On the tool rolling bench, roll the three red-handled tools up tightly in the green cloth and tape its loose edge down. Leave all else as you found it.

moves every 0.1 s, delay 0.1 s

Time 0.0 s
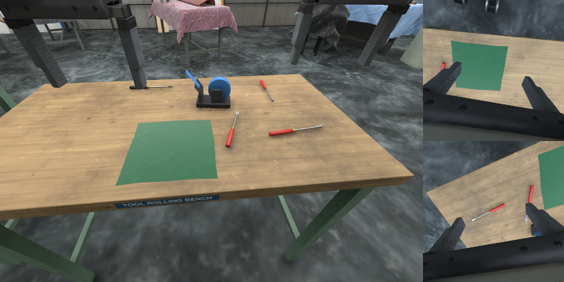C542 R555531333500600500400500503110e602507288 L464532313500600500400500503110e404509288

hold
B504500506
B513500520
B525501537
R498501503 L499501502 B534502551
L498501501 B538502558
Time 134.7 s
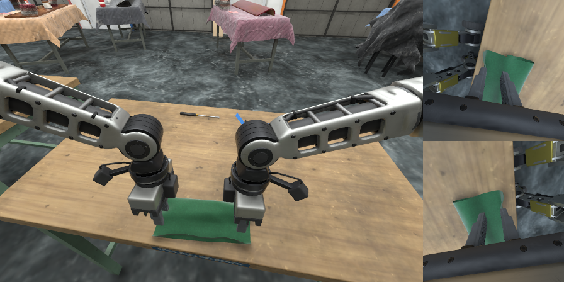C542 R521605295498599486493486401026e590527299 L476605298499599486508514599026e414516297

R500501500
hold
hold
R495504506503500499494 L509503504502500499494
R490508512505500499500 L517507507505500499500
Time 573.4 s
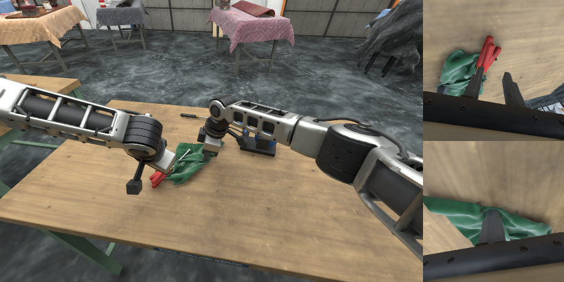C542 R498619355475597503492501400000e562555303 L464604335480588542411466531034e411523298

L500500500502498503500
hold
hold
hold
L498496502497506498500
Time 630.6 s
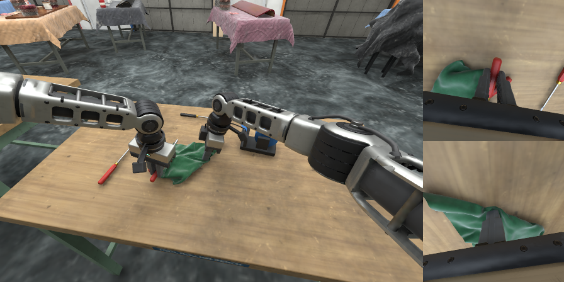C542 R498619355472596495503496400000e558555303 L462615335488599503405488528013e413528300

hold
hold
hold
hold
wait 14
L498501500500499500500
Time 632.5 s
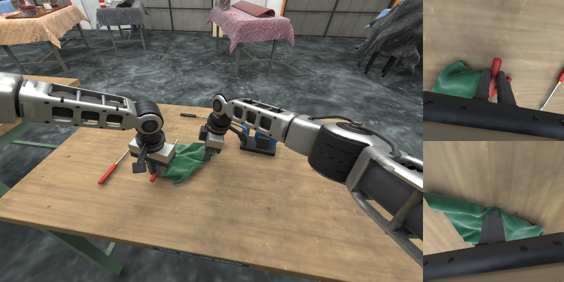C542 R498619355472596495503496400000e558555303 L462615335488599503405488528013e413528300

L497501500
L497500500500499500500
L497500500
L497500500500499500500
L497501501
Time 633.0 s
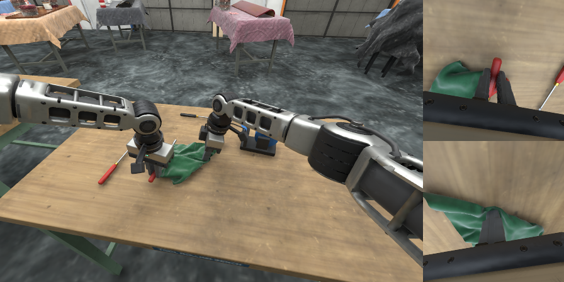C542 R498619355472596495503496400000e558555303 L460615335488599503404488527013e412528299

hold
hold
hold
hold
hold
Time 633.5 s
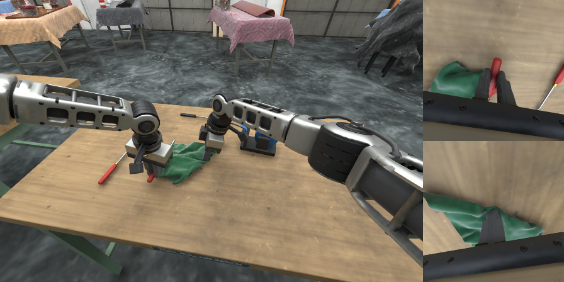C542 R498619355472596495503496400000e558555303 L460615335488599503404488526013e412528299

L498500501
L497499501
L497499501
L497500501
L496500500
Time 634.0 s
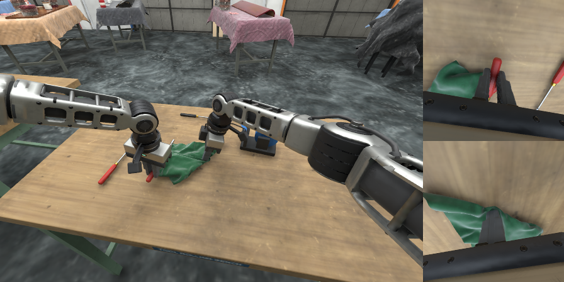C542 R498619355472596495503496400000e558555303 L459614335488599503404488527013e411527298

L496500500
hold
hold
hold
hold
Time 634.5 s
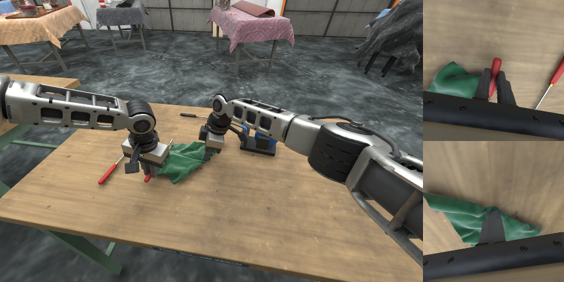C542 R498619355472596495503495400000e558555303 L458614335488599503404488526013e410527298

hold
L498500501
L496499501
L496499500
L497500500
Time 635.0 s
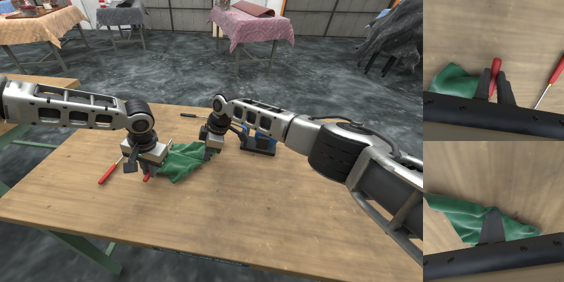C542 R498619355472596495503496400000e558555303 L457614334489599503404488527013e409527297

L496500501
L496500501
hold
hold
hold
hold
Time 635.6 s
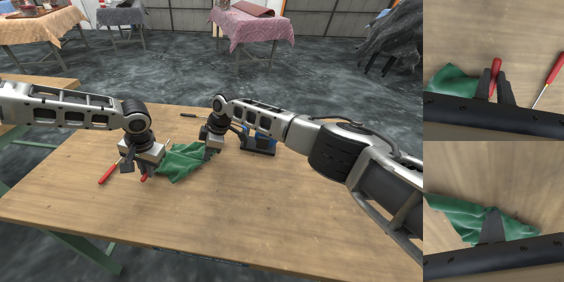C542 R498619355472596495503496400000e558555303 L455614334488599503404488526013e408527296

hold
L499500501
L497500500
L496500500
L496500500
L496500500
L497500501
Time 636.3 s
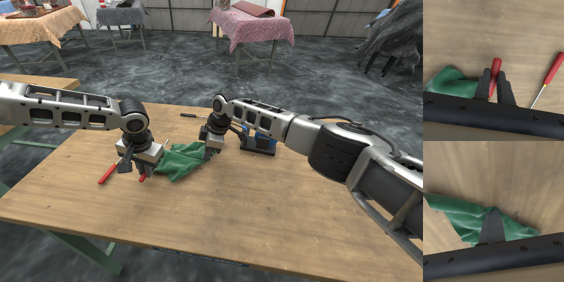C542 R498619355472596495503495400000e558555303 L454614334489599503404488527013e407527295

L498500501
hold
hold
hold
hold
hold
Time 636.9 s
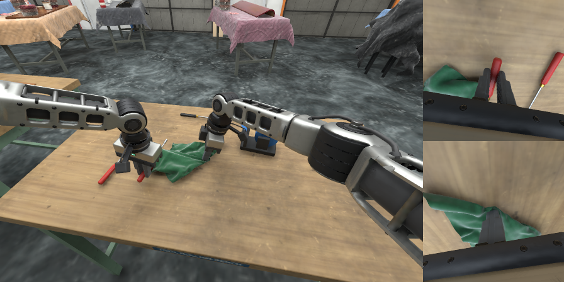C542 R498619355472596495503496400000e558555303 L453613334488599503404488526013e407527295

hold
hold
hold
hold
hold
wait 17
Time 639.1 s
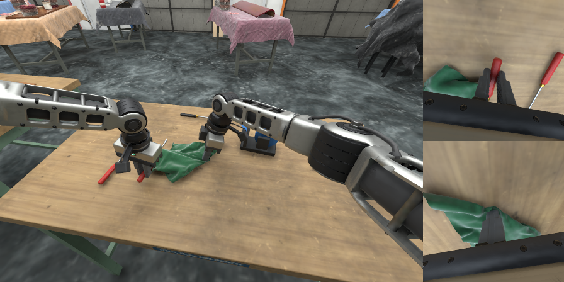C542 R498619355472596495503496400000e558555303 L453613334488599503404488526013e407527295

hold
hold
hold
hold
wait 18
L499501500500499500500
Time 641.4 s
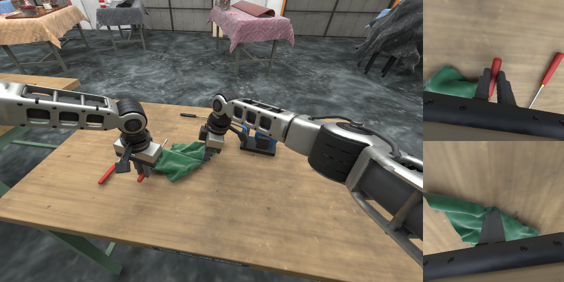C542 R498619355472596495503496400000e558555303 L453613334488599503404488526013e407527295

L498501500
L497501500500498500500
L497501500
L497501500500498500500
hold
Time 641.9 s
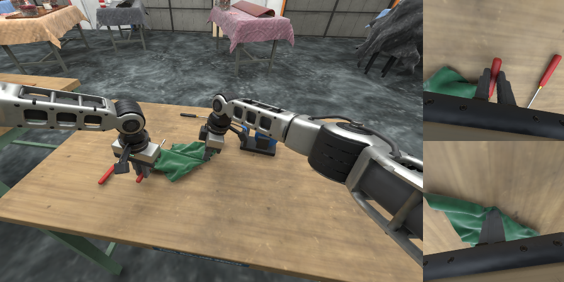C542 R498619355472596495503496400000e558555303 L452614334488599503403488523013e406527294

L499501501
hold
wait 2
L499500500
L497499500
L496499501
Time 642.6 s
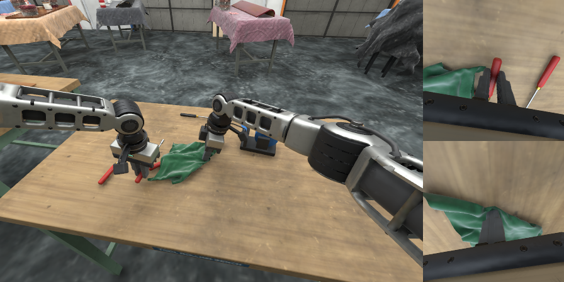C542 R498619355472596495503496400000e558555303 L451614334488599503403488523013e405527294

L497500501
L497500500
L497500500
hold
hold
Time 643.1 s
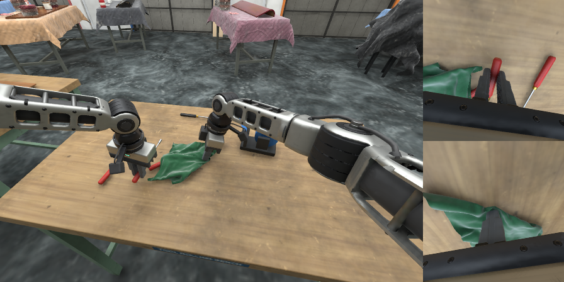C542 R498619355472596495503496400000e558555303 L449613333488599503403488523013e404527293

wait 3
L499500501
L497500501
L496500501
L496500501
L496500501
L497500501
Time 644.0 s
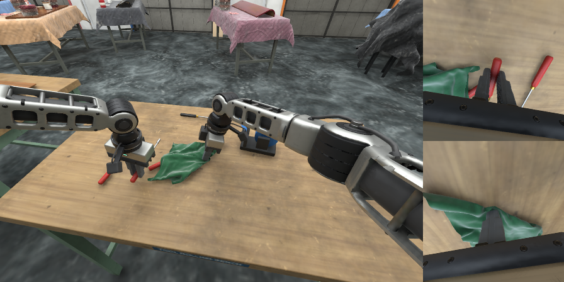C542 R498619355472596495503496400000e558555303 L448613334488599503403488523013e403527292

hold
hold
hold
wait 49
L489501501499500498500
L480501501498501496500e485500487
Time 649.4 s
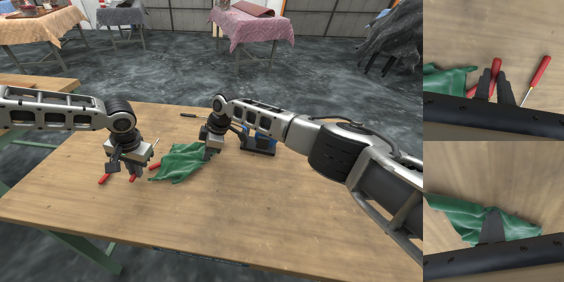C542 R498619355472596495503496400000e558555303 L447613334489599503403488523013e401527291

L477502502498501494500e484500485
L479503503499500495500
L482504503499500495500
L485504502499501496500
L485505502499501497500
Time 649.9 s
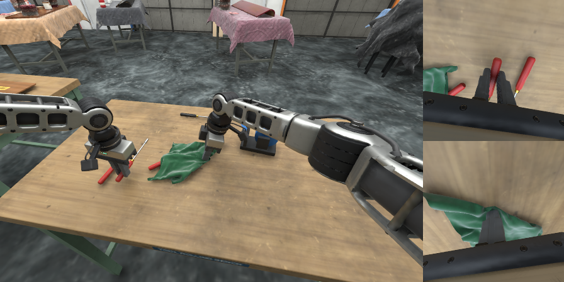C542 R498619355472596495503496400000e558555303 L435614334499600500403499524013e394528284

L484507502
L486508501
L490508501
L495508501
L498507501
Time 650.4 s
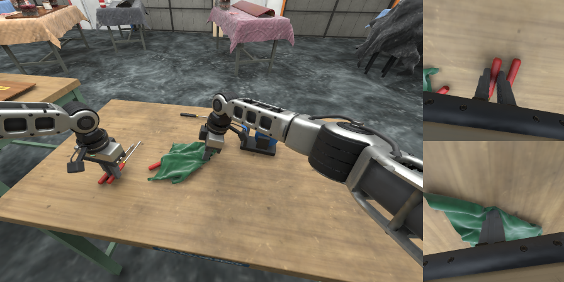C542 R498619355472596495503496400000e558555303 L428618335501600500403501525013e392531282

L500505501
L500504501500500500506
hold
L500502501500500500515
L500502500500500500507
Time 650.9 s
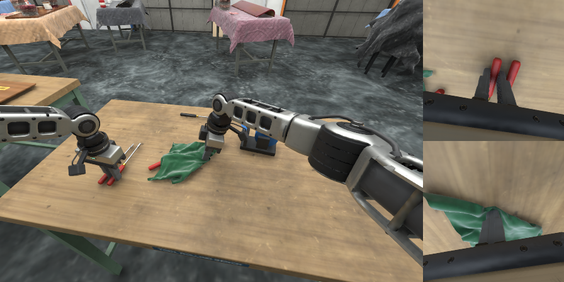C542 R498619356472596495503496400000e558555303 L428619335500600500403501525026e392531282

hold
L500500501
L500499501
L501494501500502500500
L502488501500504500500
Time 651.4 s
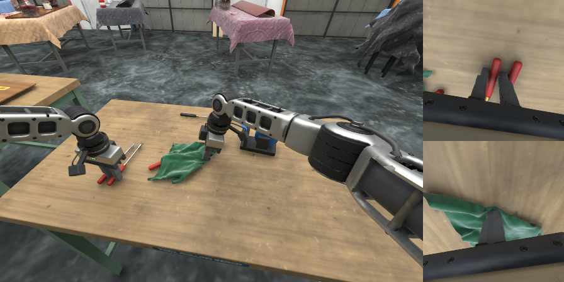C542 R498619355472596495503496400000e558555303 L428619335500600500403500525020e392531282

L502484502500504500500
L503484503500505500500e501491501
L510488505500509500500
L517493508500512500505
L526496511499513500500
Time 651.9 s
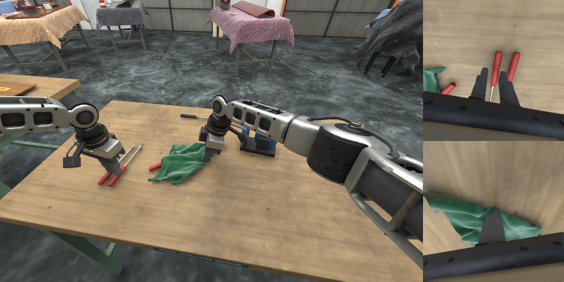C542 R498620356472596495503496400000e558555303 L432613336500600500407500537020e394529283

L534496515500513500500
L538497516500513500500
L538498515500513500500e528498523
L533498512500514500500
L526499509500514500500
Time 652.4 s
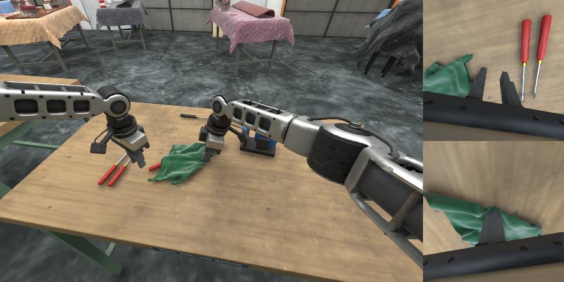C542 R498619356472596495503496400000e558555303 L451610344500600500420500560025e407527295

L518505506500514500500
L512510504500515500500
L508514503500516500500
L505516502500514500500
L503516501500509500500
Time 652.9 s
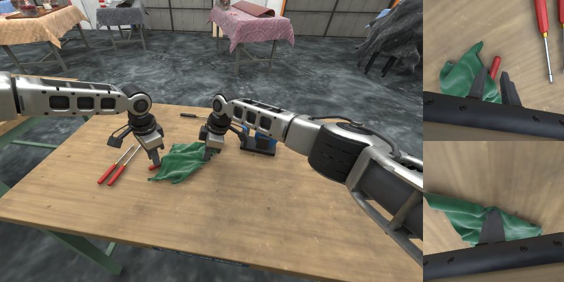C542 R498619355472596495503496400000e558555303 L459614346500600499440500580025e413531299

L502513500
L500510500
L499508501
L500505501
hold
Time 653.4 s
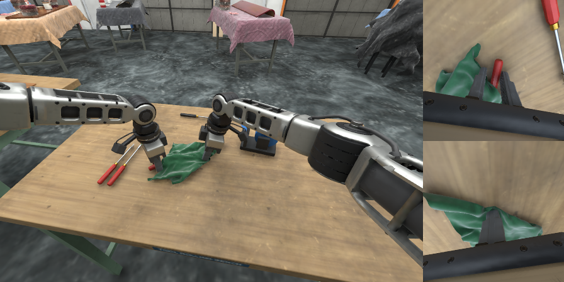C542 R498619355472596495503496400000e558555303 L459620346500600499444500583025e414534300

hold
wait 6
L499501501500500500493
L499501501500500500487
L499501500
L499501500500500500493
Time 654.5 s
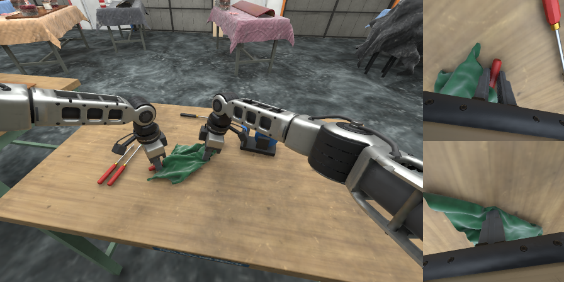C542 R498619355472596495503496400000e558555303 L459620346500600500444500583014e413534300

L499501501
hold
L499501501
hold
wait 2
L500499501500499500500
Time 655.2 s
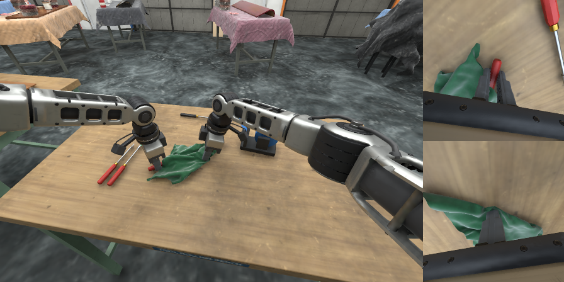C542 R498619355472596495503496400000e558555303 L459620346500600500444500583013e413534300

L500497501500498500500
L500495501500497499500
L500494501500496499500e500493500
L500495501500495500500e501494501
L501497500501493501500
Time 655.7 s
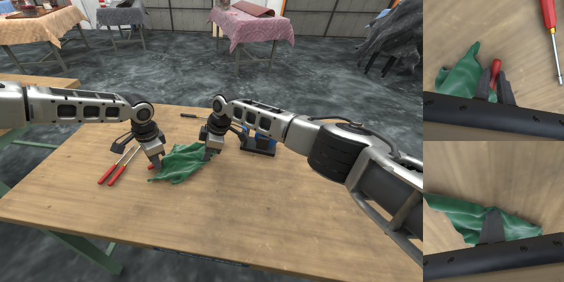C542 R498620355472596495503495400000e558555303 L459618346500600500439500579013e413533300

L501499499501491502500
L501499498501490502500
L502500497501490502500
L502500496502491502500
L503500495502491501500
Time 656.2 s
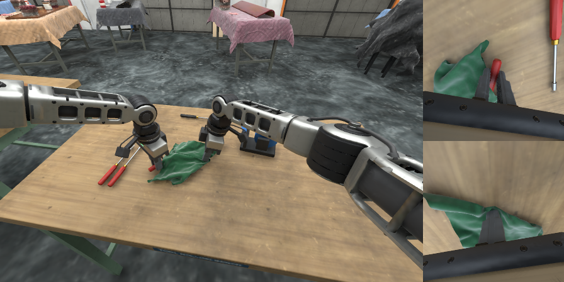C542 R498620355472596495503496400000e558555303 L460618345496600503426495567013e413532300

L503500495502490501500
L502501496501492501500
hold
hold
hold
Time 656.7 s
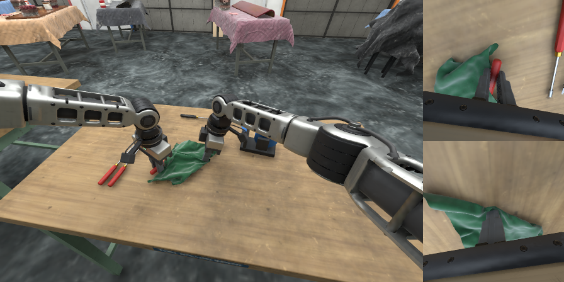C542 R498620355472596495503496400000e558555303 L461618343495600504420493559013e413531300

hold
hold
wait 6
L501500498501495501500
L501499495501491502500e503493501
L501499494501489502500e503494501
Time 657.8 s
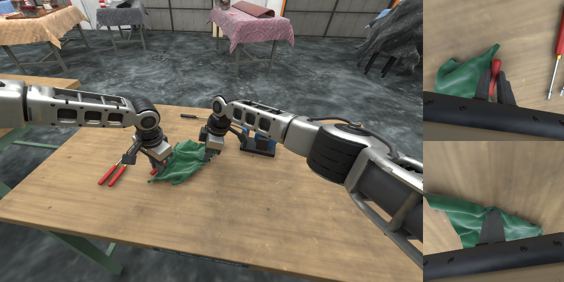C542 R498620356472596495503496400000e558555303 L461617341493600504416492554013e414530300

L501498496501489502500
L500498497501489502500
L500499498501490502500
L499500499500492502500
L499501499500493501500
